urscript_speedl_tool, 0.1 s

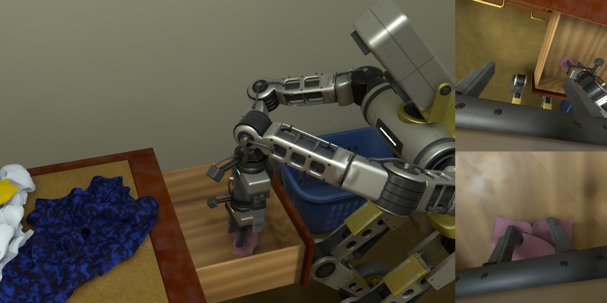R 56 1234 1154, -9 99 -5, -36 1 93, 50. L 66 862 890, 0 100 0, -31 0 95, 110. Camera 1802, 2 62 78, 100 -3 0

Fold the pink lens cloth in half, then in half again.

speedl(in_tool([0.000, -0.001, 0.017, 0.00, 0.00, 0.00]), a=5) # right
rq_move(139) # right
speedl(in_tool([0.000, 0.000, 0.000, 0.00, 0.00, 0.00]), a=5) # left
rq_move(0) # left
